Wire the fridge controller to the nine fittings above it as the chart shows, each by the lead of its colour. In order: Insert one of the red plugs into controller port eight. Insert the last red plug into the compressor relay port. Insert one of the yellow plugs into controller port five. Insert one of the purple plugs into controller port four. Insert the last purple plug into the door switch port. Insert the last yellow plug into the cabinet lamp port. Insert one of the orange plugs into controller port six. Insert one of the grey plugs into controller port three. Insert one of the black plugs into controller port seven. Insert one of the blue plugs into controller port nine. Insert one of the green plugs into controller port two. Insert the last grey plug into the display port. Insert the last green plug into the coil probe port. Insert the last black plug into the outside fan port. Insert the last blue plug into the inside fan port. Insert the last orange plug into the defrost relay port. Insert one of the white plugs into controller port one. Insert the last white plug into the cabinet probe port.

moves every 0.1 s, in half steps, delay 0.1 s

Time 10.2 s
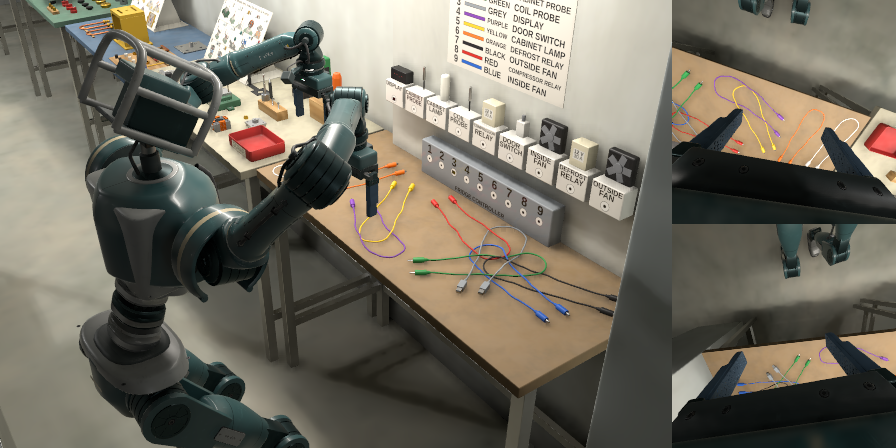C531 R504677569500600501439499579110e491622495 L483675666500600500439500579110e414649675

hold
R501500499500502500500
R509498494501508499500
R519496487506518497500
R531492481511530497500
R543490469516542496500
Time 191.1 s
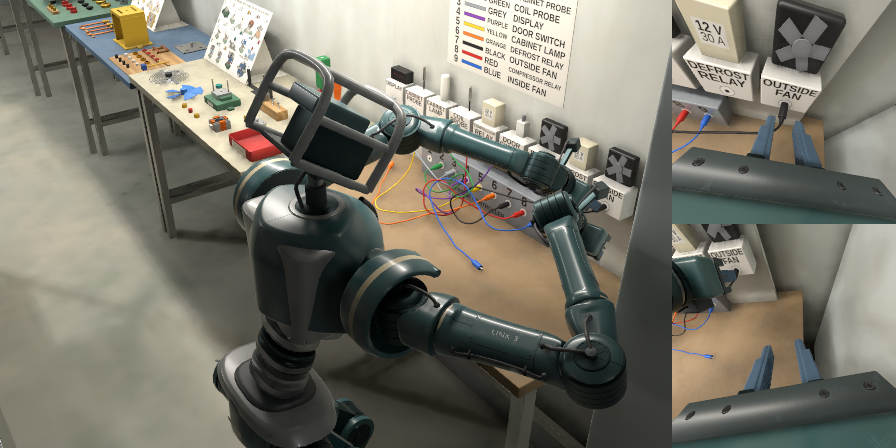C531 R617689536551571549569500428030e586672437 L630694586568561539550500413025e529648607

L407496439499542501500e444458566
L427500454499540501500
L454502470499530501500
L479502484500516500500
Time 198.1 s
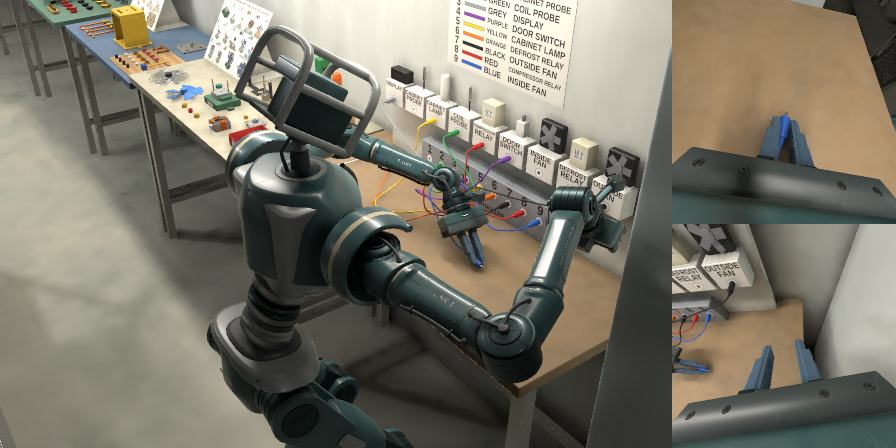C531 R626689542551571549569500427030e561676455 L580742606529570435409500459012e498691678

L500472500
L500486500
hold
hold
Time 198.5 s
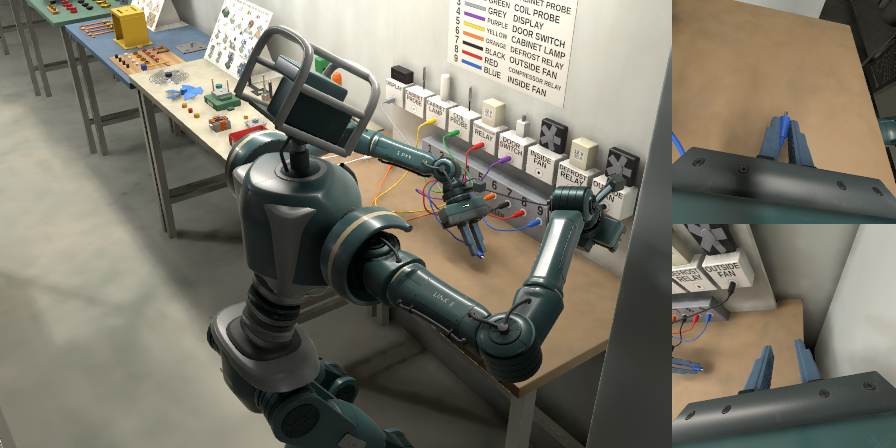C531 R626689542551571549569500427030e561676456 L580738607529570435409500459012e498689678

hold
L500490500
L501476501500498500500
L506456506500486500500
L513444510500474500500e491446511
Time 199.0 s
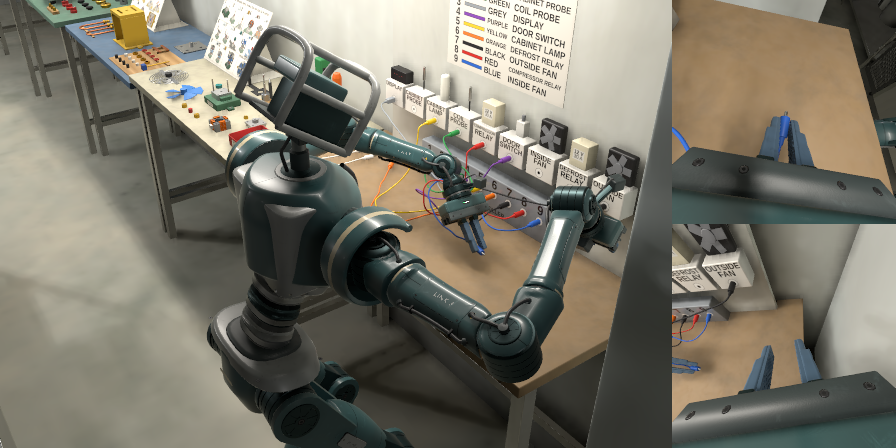C531 R626689542551571549569500427030e561676455 L580733607532570436410500455012e497686679

L520444517500456500500e489432511
L524448521500442500500e489412506
L525454523499438499500e494398494
L524462521499442499500
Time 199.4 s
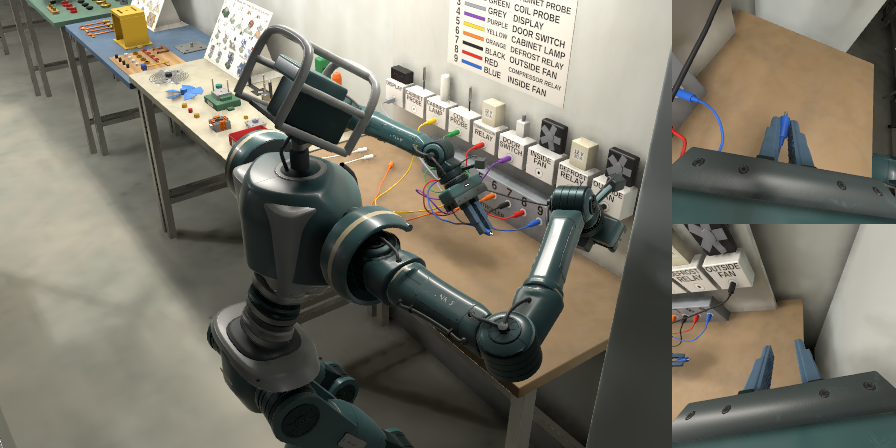C531 R626689542551571549569500427030e561676455 L584723611550571450430500429012e496674680

L522468520499444501500e506440483
L522464523499438501500e511478486
L529456530500426500500e521488482
L534450534499416499500e537478467
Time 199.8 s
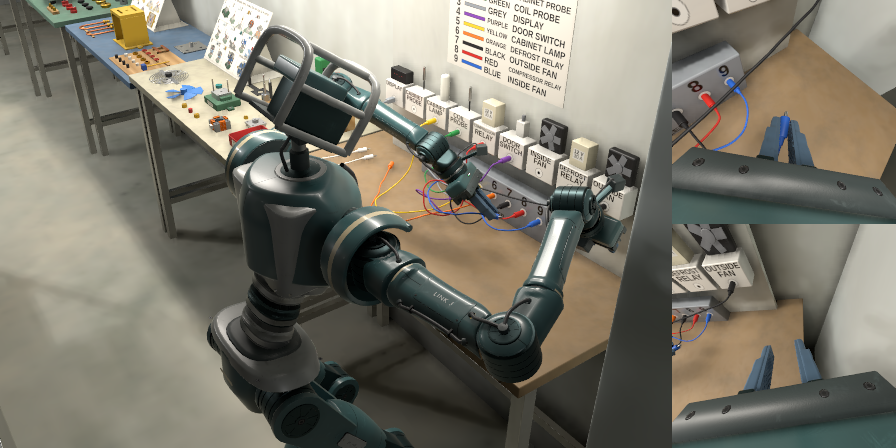C531 R626689542551571549569500427030e561676455 L590714617568571482474500403012e498660676

L535446536499412499500e550466448
L535450536500414500500e556462434
L538456539500420500500
L543466539500434500500
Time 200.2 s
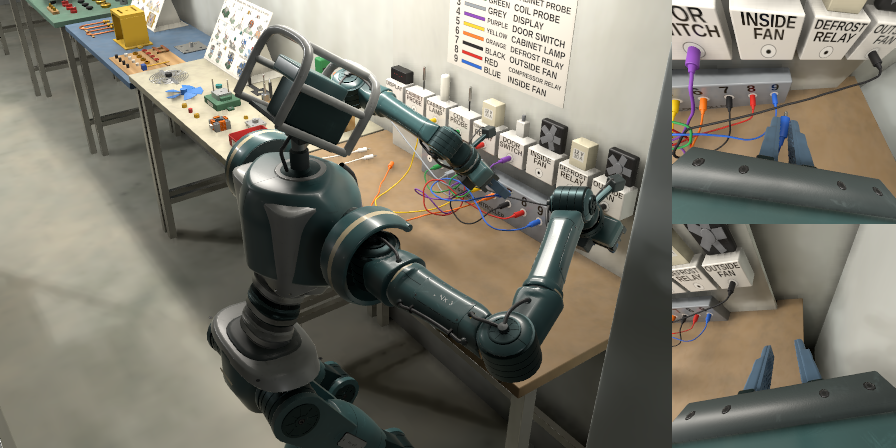C531 R626689542551571549569500427030e561676455 L598703624567570525535500406012e509653664

L552484542500458500500
L555498539500478500500
L549506536
L538504524
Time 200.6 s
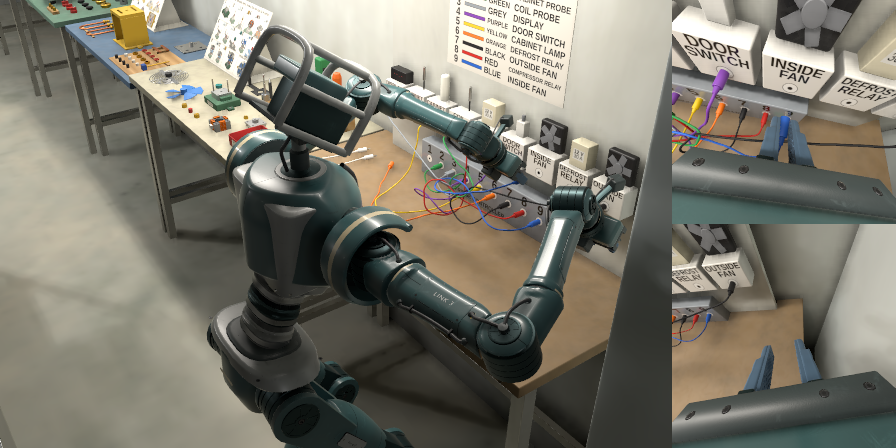C531 R626689542551571549569500427030e561676455 L608702631560570538554500416012e515654657

L522502514
L511502506
hold
hold
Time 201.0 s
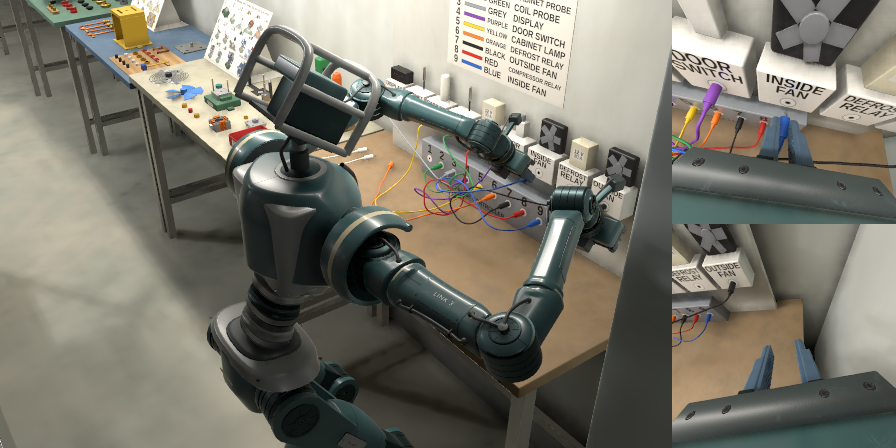C531 R626689542551571549569500427030e561676455 L612702634560570538553500415012e517656655

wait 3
L504496504501498499500
L511494509
L513494510
L513498507
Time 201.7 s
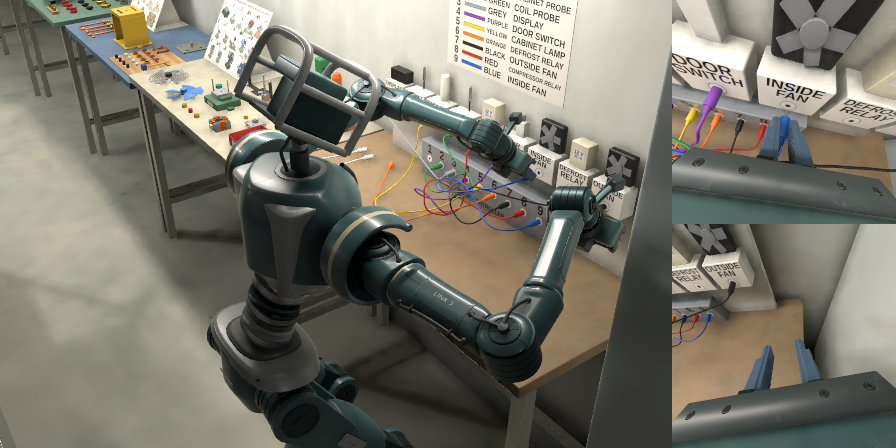C531 R626689542551571549569500427030e561676455 L613701635561569539554500416012e517656654

L513500507
L513500507
L514500511
L518500513
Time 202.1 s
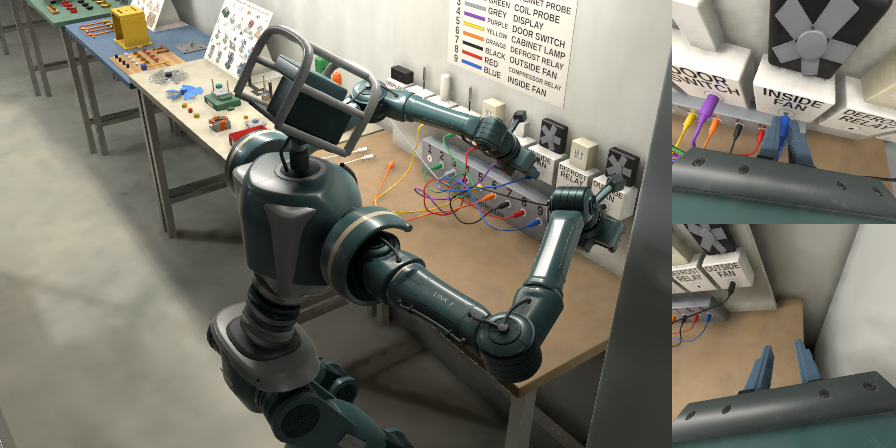C531 R626689542551571549569500427030e561676455 L616701636560570539554500416012e518657653

hold
L511500509
hold
hold
L504500504
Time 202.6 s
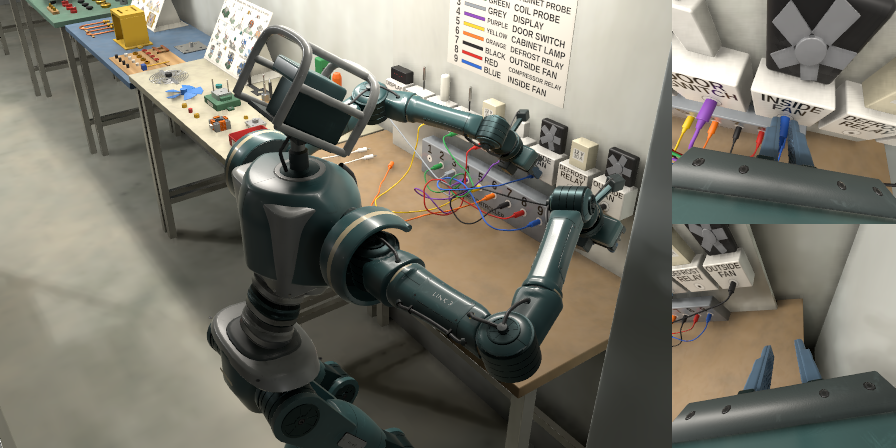C531 R626689542551570549569500427030e561676455 L617701637560570538554500416012e519657653

L499500501
L497500500
hold
hold
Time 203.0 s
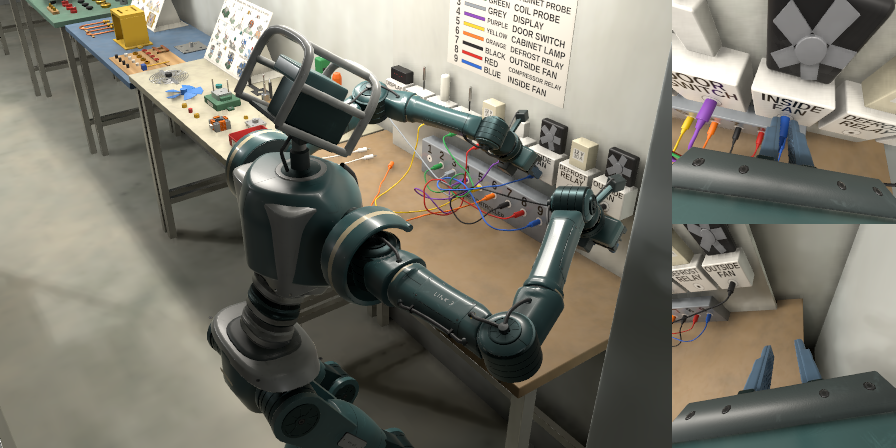C531 R626689542551571549569500427030e561676455 L617701637561569539554500416012e518657653

L499500501500500500515
L499500501500500500513
hold
hold
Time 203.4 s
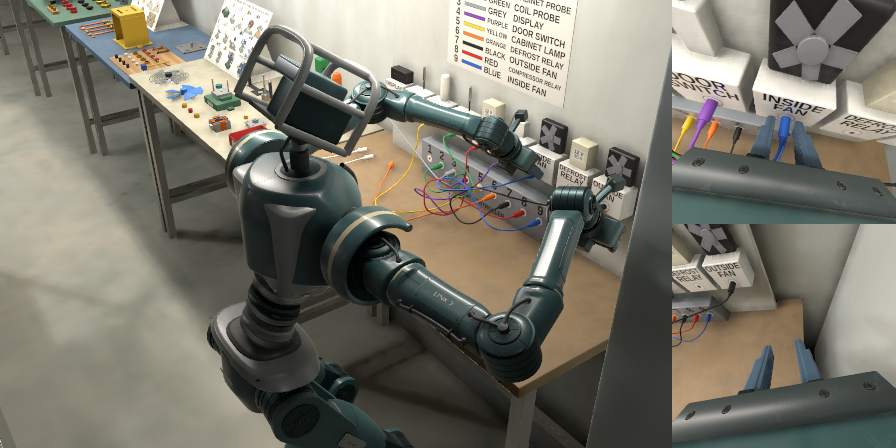C531 R626689542551571549569500427030e561676455 L617701637561569539554500416025e518657654

L497496497
L490490493
L478480486
L461470474
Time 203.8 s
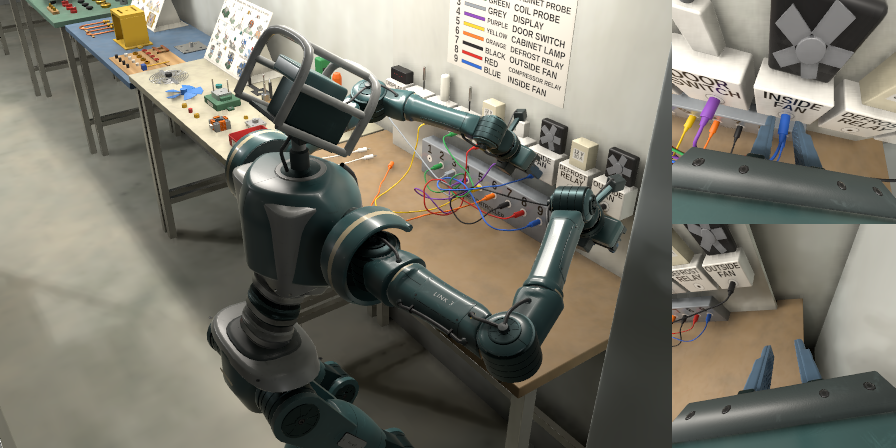C531 R626689542551571549569500427030e561676455 L615700636561569539554500416025e518656654

L438470465e476464515
L417480464499498501500e466460522
L400492480499496501500
L388506506
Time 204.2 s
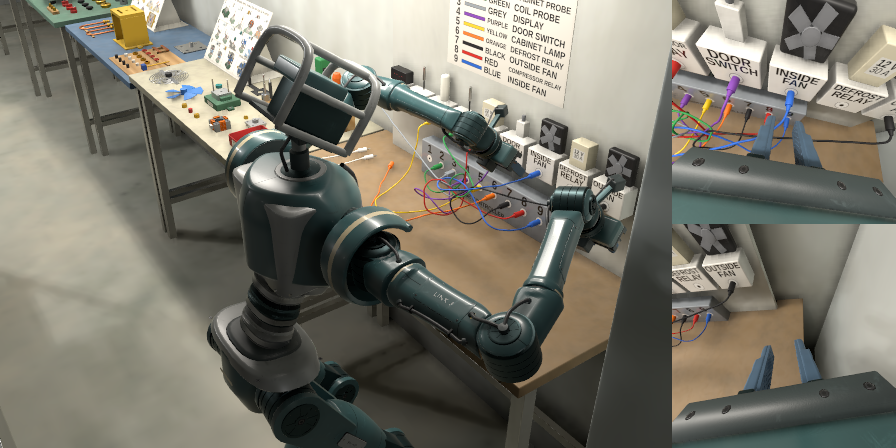C531 R626689542551571549569500427030e561676455 L600695629561569539554500416025e512649657

L384514530500494500500
L381518547500492500500
L383522558500490503500
L390526565500490503500e413504560
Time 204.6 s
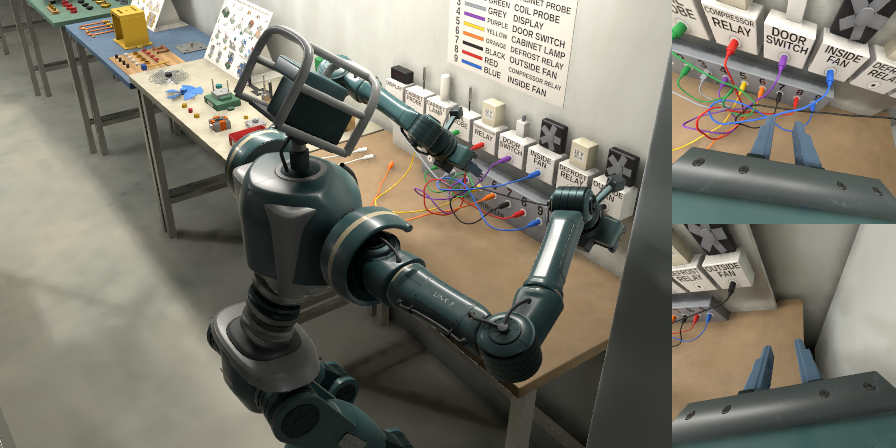C531 R626689542551571549569500427030e561676455 L576697637559569542558499418025e498647670

L400528575500490503500e407512557
L411530589500488503500e400524555
L425534601499486501504e396532548
L431538609499486501500
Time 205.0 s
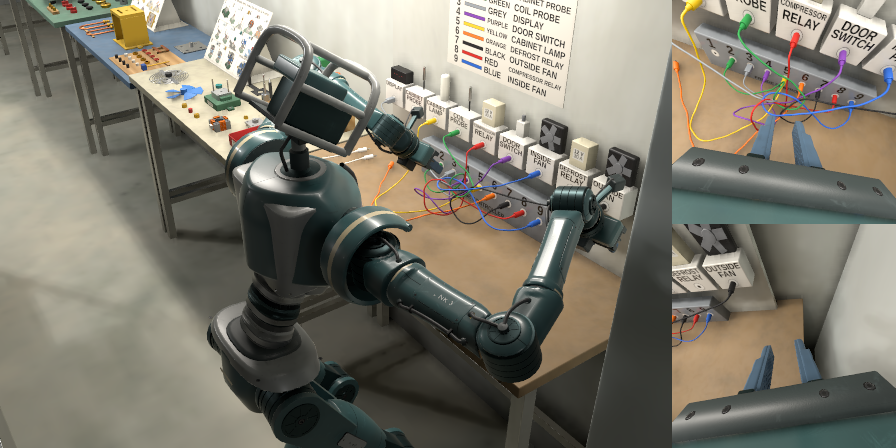C531 R626689542551571549569500427030e561676455 L556703654555570546564500423026e479650683

L435538611501486501500
L435536611501486501500
L435536611499486501500e388548511
L435536611499486501500e394546500
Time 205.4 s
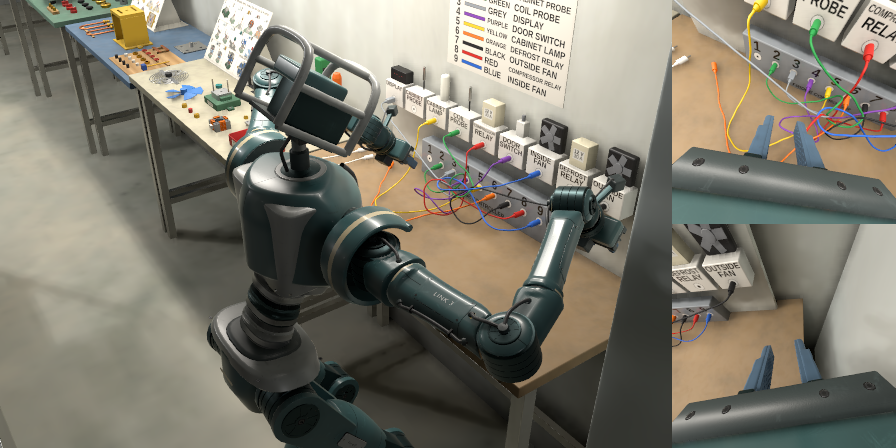C531 R626689542551571549569500427030e561676455 L540712681549570551572500431029e449663691

L436536612501486501500e401546493
L435538611501486501500
L436536610500486500500
L435536608500486500500
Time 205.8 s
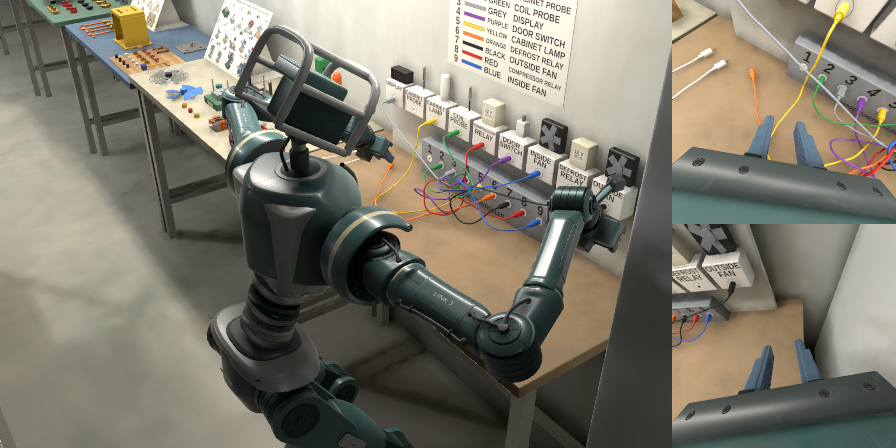C531 R626689542551571549569500427030e561676455 L527720705544570556579500439029e429673688

L444536605500486500504
L458538597500488500500
L483540583500490500500
L513544565501494501497
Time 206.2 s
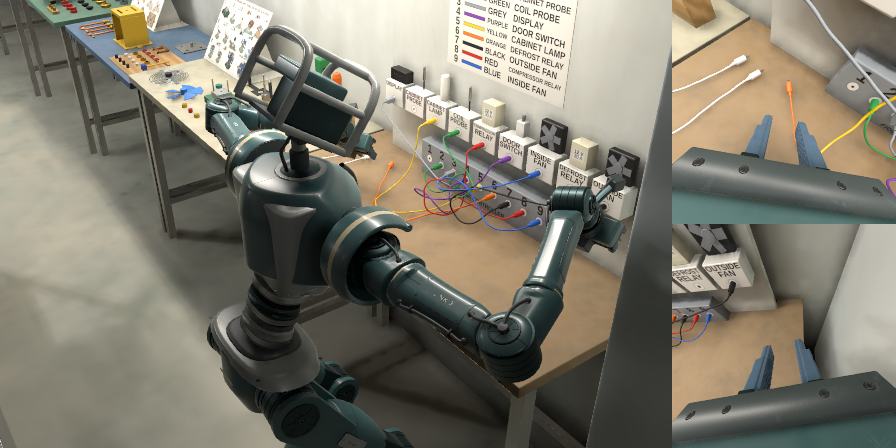C531 R626689542551571549569500427030e561676455 L518728726539571559584499446033e423677686

L538546550
L552546539
L551538529
L541528522
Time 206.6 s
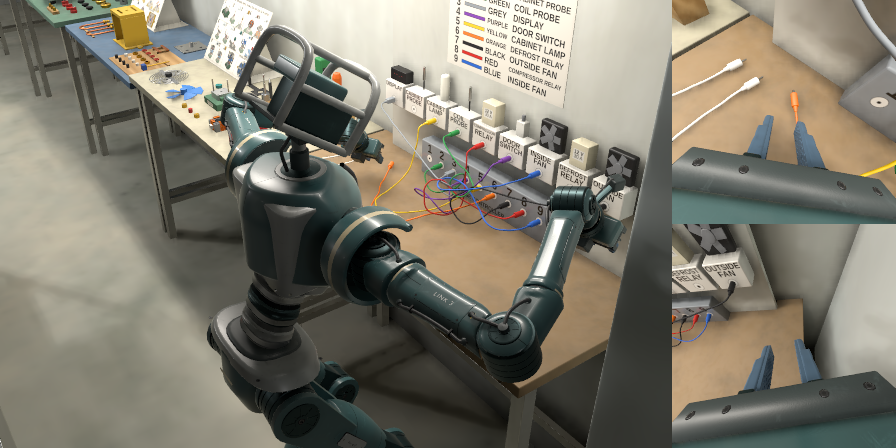C531 R626689542551571549569500427030e561676455 L527738735538571560584500446030e436675690

L527518513
L517510506
L508504503
hold
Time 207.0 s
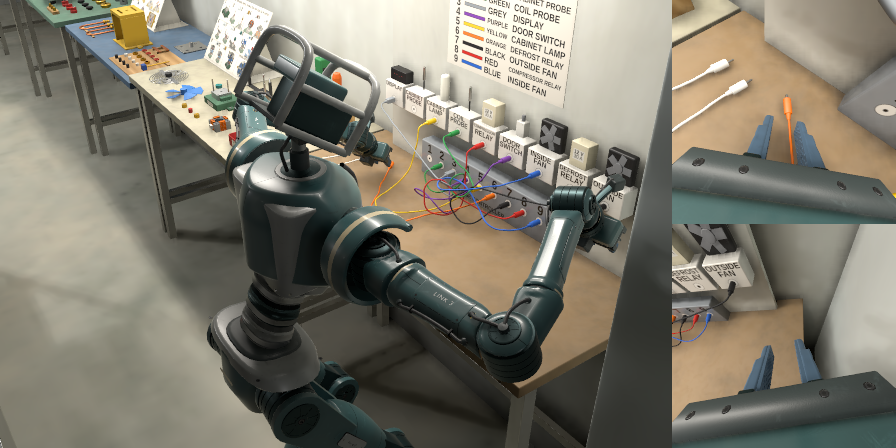C531 R626689542551571549569500427030e561676455 L531740737538571560584500446030e441675691

hold
L507502507
L515506519500502500500
L525510531500504500500
L531512540500504500500
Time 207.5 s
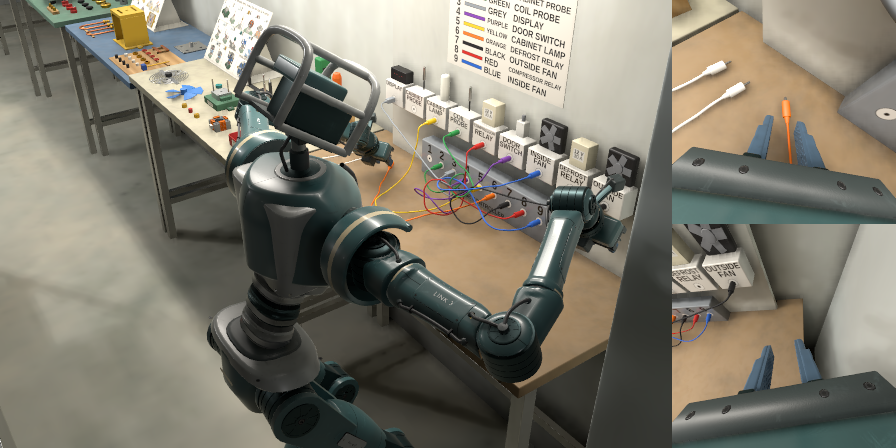C531 R626689542551571549569500427030e561676455 L534741740538571560584500446030e445675692

L526516533e540498503
L518518521500502500500
L508518511
L501520504
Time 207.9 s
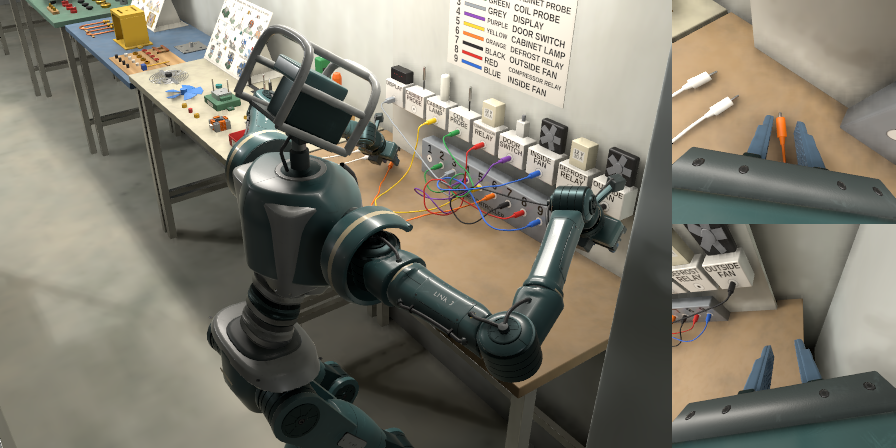C531 R626689542551571549569500427030e561676455 L539744746539571559583500444030e451675692

L500514500
L501508501
L501506501
hold
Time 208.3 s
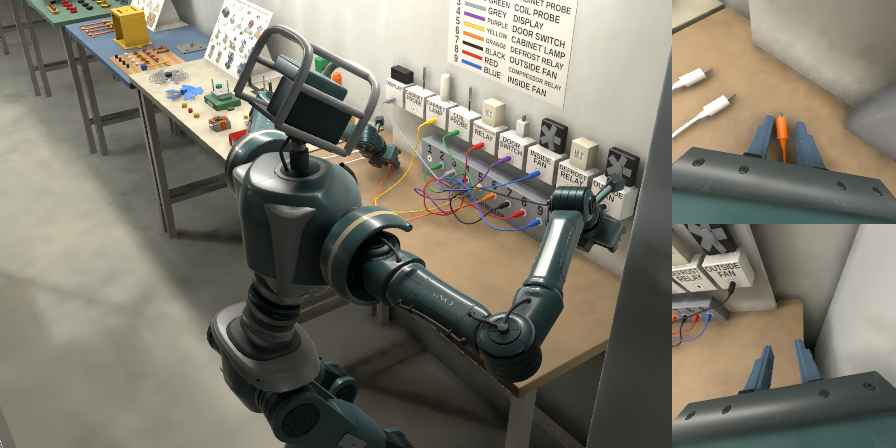C531 R626689542551570549569500427030e561676455 L539747746540570559583500444030e452676693

hold
L501506501500500500470
hold
hold
hold
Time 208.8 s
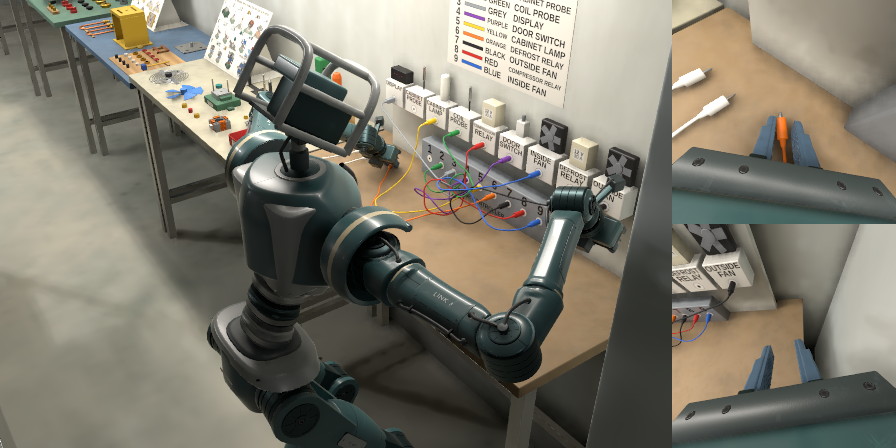C531 R626689542551571549569500427030e561676455 L539747746540570559583500444018e452677693

hold
hold
L497506500
L493500496
L486494491
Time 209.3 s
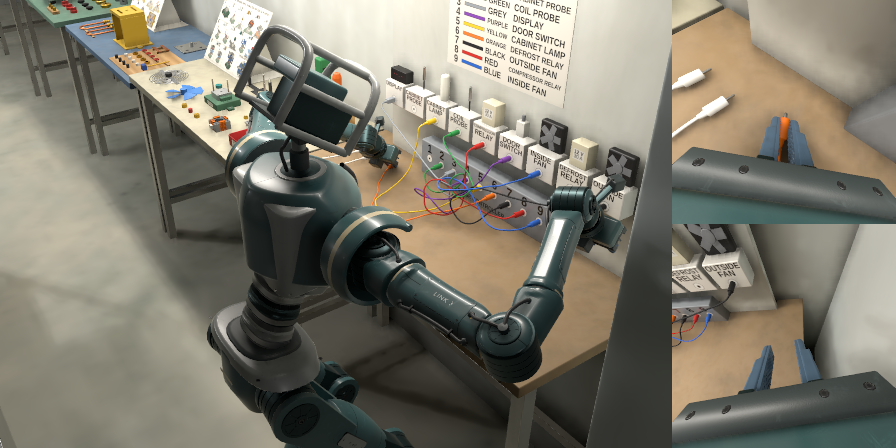C531 R626689542551571549569500427030e561676455 L539747746540570559583500444012e452677693

L475482486
L468470481
L464468477
L466470477
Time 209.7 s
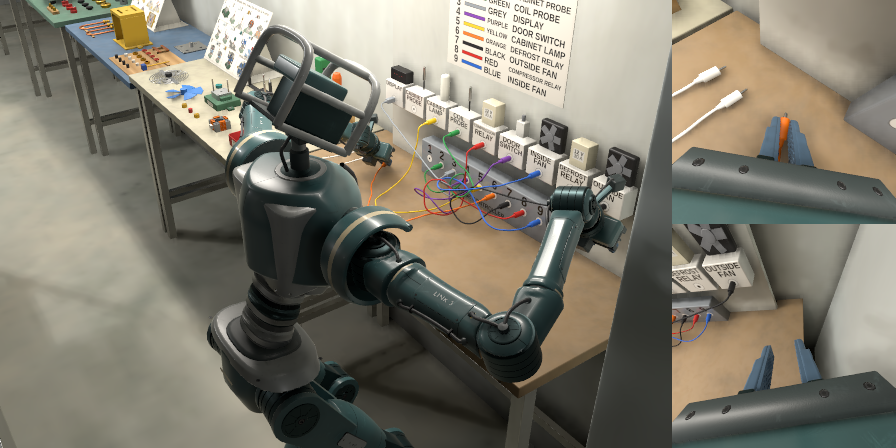C531 R626689542551571549569500427030e561676455 L533743743540570559583500444012e445676692

L473476481
L483484488
L490494496
hold
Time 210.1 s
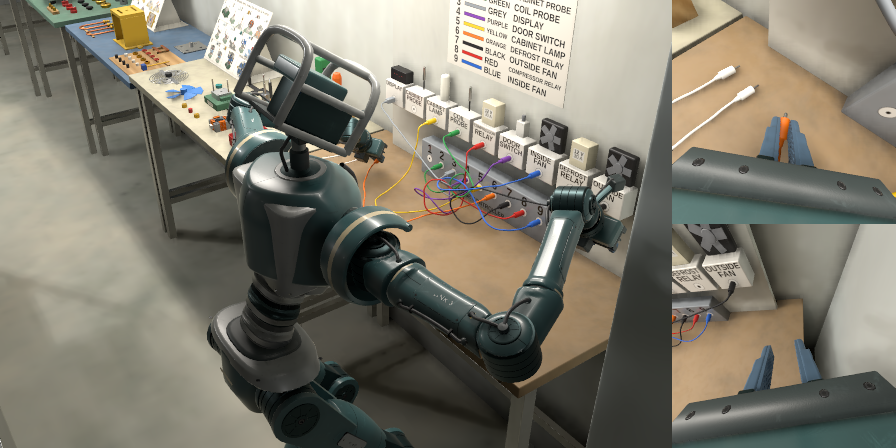C531 R626689542551571549569500427030e561676455 L528738739540570559583500444012e437675691

hold
hold
L492490489500502500500
L483478472501504499500
L478460446501508499500
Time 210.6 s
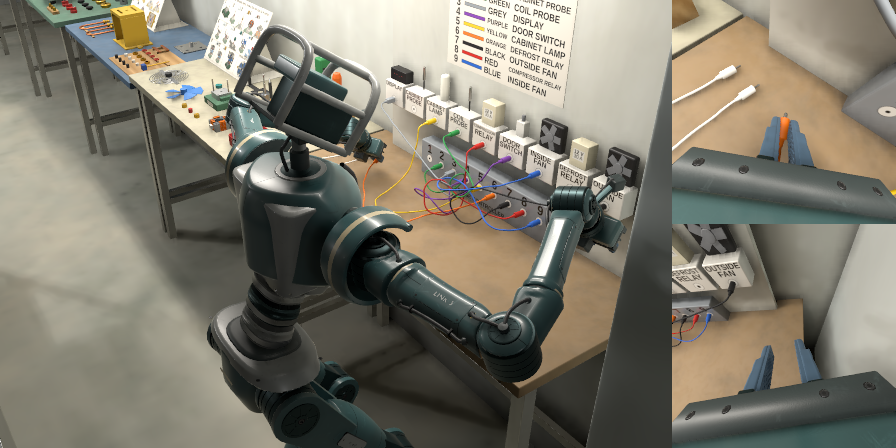C531 R626689542551571549569500427030e561676455 L527737738540570558582500443012e433676690

L480448422501510499500
L494438402501510499500
L508434391501510499500
L520434383500510500500
